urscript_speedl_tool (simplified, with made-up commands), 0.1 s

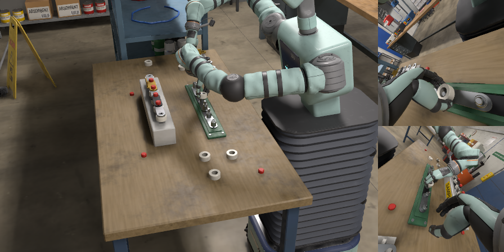R -18 805 1831, 0 100 0, -28 0 -96, 31, tips 13 18 104, 20 61 105, 5 61 105. L 15 882 1643, -8 99 -14, -54 -16 -82, 30, tips 12 -18 104, 20 -61 105, 5 -60 105. Base. Camera 936, -2 53 85, 100 4 0

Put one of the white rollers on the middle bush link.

right: speedl(in_tool([0.000, 0.000, 0.000, 0.00, 0.00, 0.00]), a=5)
right: rq_move(157)
right: set_thumb([0.000, 0.000, 0.000])
right: set_index([0.000, 0.000, 0.000])
right: set_middle([0.000, 0.000, 0.000])
left: speedl(in_tool([-0.001, 0.006, 0.009, 0.22, 0.00, 0.00]), a=5)
left: rq_move(205)
left: set_thumb([0.000, 0.000, 0.000])
left: set_index([0.000, 0.000, 0.000])
left: set_middle([0.000, 0.000, 0.000])
set_base([0.000, 0.000, 0.00])
